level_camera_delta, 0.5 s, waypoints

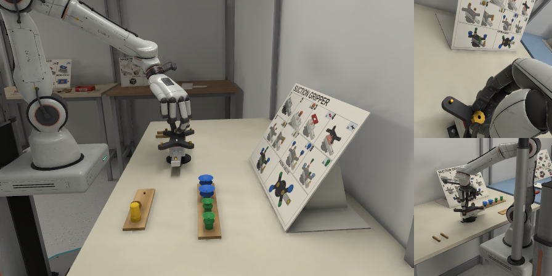R -115 294 1016, 0 100 0, 69 0 -72, 18, tips 22 47 176, 34 87 178, 9 86 177, -14 57 91, -30 56 83. Base. Camera 1253, -1 31 95, 100 2 0

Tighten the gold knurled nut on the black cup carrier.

R503501501499626500483t501515496i499492498m500494499r500501492l500502493 B500499500
